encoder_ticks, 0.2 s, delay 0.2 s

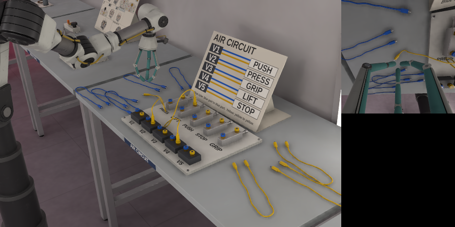R joints 52 -13 43 64 144 106 -50, 673 -206 82, -5 13 -99, -94 -34 0, 13, tips 0 -14 199, 11 6 198, -11 6 198. Torso joints 519. Base. Camera -916 -1140 902, 78 41 -48, 43 -90 -7
2643,1897,2542,2781,3689,3253,1483,13,0,-14,199,11,6,198,-11,6,198,519,0,0,2048

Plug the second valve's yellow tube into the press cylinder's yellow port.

2623,1897,2591,2724,3690,3156,1565,15,0,-15,199,12,7,199,-13,7,199,519,0,0,2048
